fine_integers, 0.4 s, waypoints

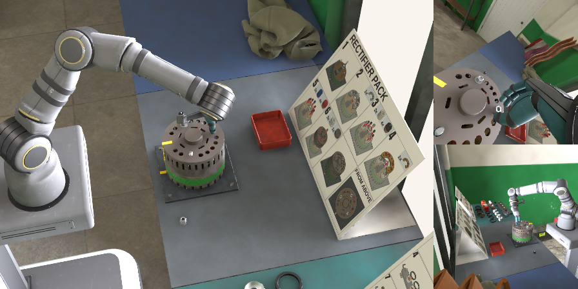R 497 9 144, 0 0 -100, 21 98 0, 21, tips 13 23 104, 20 56 105, 6 56 105. Base. Camera 315 -1001 1279, 12 64 -76, 98 -21 -2
49685,863,14401,-3266,-31215,60,2083,1279,2254,10434,1978,5604,10486,558,5589,10492,0,0,0

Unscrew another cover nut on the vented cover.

49626,751,14455,-16472,-26727,64,2073,1280,2265,10434,1977,5584,10481,563,5501,10489,1,-19,-5
